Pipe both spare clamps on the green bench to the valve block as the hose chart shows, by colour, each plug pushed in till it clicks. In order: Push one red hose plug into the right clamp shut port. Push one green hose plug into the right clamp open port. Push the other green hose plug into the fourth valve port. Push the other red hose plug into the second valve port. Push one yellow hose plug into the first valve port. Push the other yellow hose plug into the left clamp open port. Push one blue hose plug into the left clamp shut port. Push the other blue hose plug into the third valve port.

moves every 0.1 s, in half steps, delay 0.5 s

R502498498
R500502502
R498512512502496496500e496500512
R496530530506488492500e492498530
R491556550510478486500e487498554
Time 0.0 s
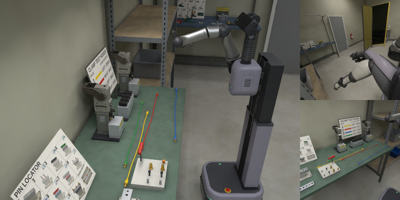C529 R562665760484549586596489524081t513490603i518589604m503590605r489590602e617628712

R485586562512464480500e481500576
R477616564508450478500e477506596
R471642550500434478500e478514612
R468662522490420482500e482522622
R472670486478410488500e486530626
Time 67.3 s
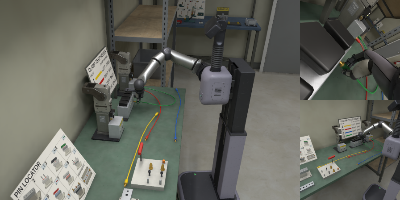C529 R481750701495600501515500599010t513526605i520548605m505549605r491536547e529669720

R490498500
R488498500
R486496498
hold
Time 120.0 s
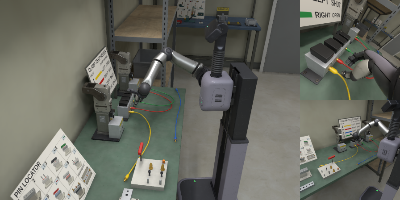C529 R479733665456589508517500599023t513521604i520557605m505557605r492534556e529658692

hold
hold
hold
hold
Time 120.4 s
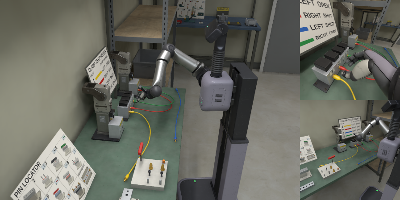C529 R481726664428569512516500599023t513521604i520557605m505557605r492534556e531653689

hold
B501506500
B503517500
B506530500
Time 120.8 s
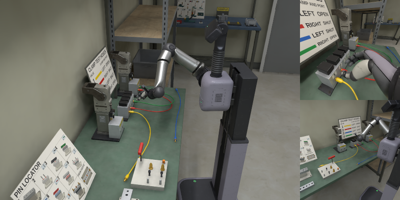C529 R482724664424564512516500599023t513521604i520557605m505557605r492534556e531652689

B509541500
B511550500
B512557500
B512561501
B513563501
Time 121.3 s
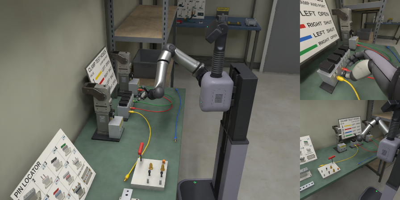C529 R481724658424564512516500599023t513521604i520557605m505557605r492534556e530652682

B513563500
B513561500
B511556500
B510548500
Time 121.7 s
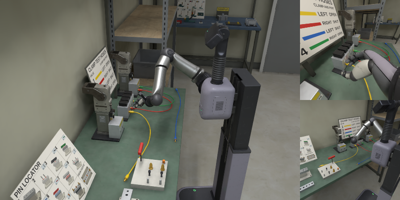C529 R477725634424564512516500599023t513521604i520557605m505557605r492534556e526652658

B508539500
B506528500
B503515500
hold
